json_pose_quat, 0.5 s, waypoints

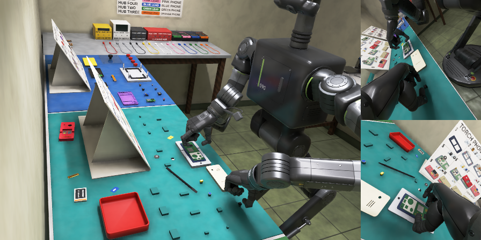R 345 -8 41, 3 -1 -100, 100 -2 3, 30, tips 16 16 107, 16 78 107, 6 44 74, -10 40 66, -22 39 59. L 322 267 26, 0 0 -100, 0 100 0, 8, tips 17 -31 107, 18 -63 108, 6 -44 74, -10 -40 66, -21 -39 59. Base. Camera 815 792 634, -39 -79 -47, -92 38 12
{"right": {"position": [0.345, -0.008, 0.041], "rotation": [0.016, 0.715, 0.699, 0.008], "gripper": 0.030, "thumb": [0.016, 0.016, 0.107], "index": [0.016, 0.078, 0.107], "middle": [0.006, 0.044, 0.074], "ring": [-0.010, 0.040, 0.066], "little": [-0.022, 0.039, 0.059]}, "left": {"position": [0.322, 0.267, 0.026], "rotation": [0.000, 0.002, 1.000, -0.001], "gripper": 0.008, "thumb": [0.017, -0.031, 0.107], "index": [0.018, -0.063, 0.108], "middle": [0.006, -0.044, 0.074], "ring": [-0.010, -0.040, 0.066], "little": [-0.021, -0.039, 0.059]}, "base": [0.000, 0.000, 0.000]}

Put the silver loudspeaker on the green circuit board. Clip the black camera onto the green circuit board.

{"right": {"position": [0.443, -0.027, 0.038], "rotation": [0.003, 0.858, 0.514, -0.001], "gripper": 0.019, "thumb": [0.016, 0.025, 0.107], "index": [0.017, 0.068, 0.108]}, "left": {"position": [0.321, 0.265, 0.016], "rotation": [0.000, 0.006, 1.000, -0.001], "index": [0.018, -0.063, 0.107]}}
